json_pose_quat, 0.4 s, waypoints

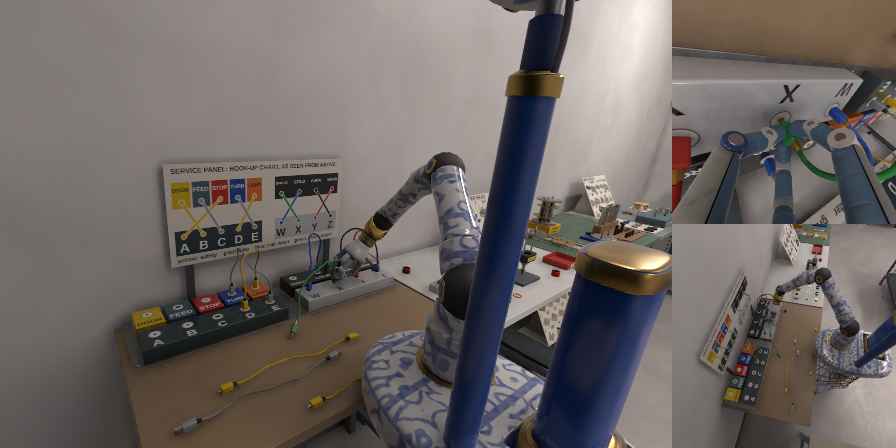R 596 -89 73, 27 51 -82, 25 78 57, 10, tips 0 -7 145, 14 8 146, -14 7 146. Base. Camera -284 596 611, 76 -58 -30, -59 -81 6
{"arm": {"position": [0.596, -0.089, 0.073], "rotation": [0.093, 0.162, 0.939, 0.289], "gripper": 0.010, "thumb": [0.000, -0.007, 0.145], "index": [0.014, 0.008, 0.146], "middle": [-0.014, 0.007, 0.146]}, "base": [0.000, 0.000, 0.000]}

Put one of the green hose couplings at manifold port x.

{"arm": {"position": [0.597, -0.085, 0.085], "rotation": [0.046, 0.155, 0.968, 0.194], "gripper": 0.020, "thumb": [0.000, -0.015, 0.146], "index": [0.018, 0.011, 0.146], "middle": [-0.018, 0.010, 0.146]}}
